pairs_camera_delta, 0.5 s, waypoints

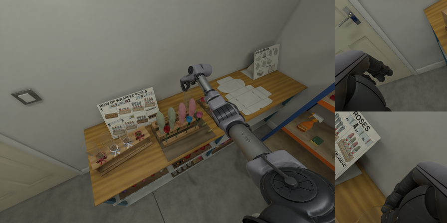R 124 -157 923, 3 62 78, -75 -51 43, 0, tips 15 40 125, 21 52 125, 5 50 125, -12 42 57, -28 40 52. L -475 528 464, 0 61 79, 74 53 -41, 96, tips 15 12 123, 26 -105 124, 5 -106 125, -16 -106 122, -40 -102 103. Base. Head -48 52. Camera 944, 0 -61 -79

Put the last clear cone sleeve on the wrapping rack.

R: position x=-2 y=-38 z=-53 rotation rx=-0.1 ry=-0.1 rz=+0.0 thumb thumb_x=+1 thumb_y=+8 thumb_z=-3 index index_x=+0 index_y=-5 index_z=-2 middle middle_x=+0 middle_y=-3 middle_z=-2 ring ring_x=+0 ring_y=-1 ring_z=+1 little little_x=+0 little_y=+0 little_z=+0 | L: position x=+0 y=+0 z=+0 | base forward=+0 left=+0 turn_left=+0.0
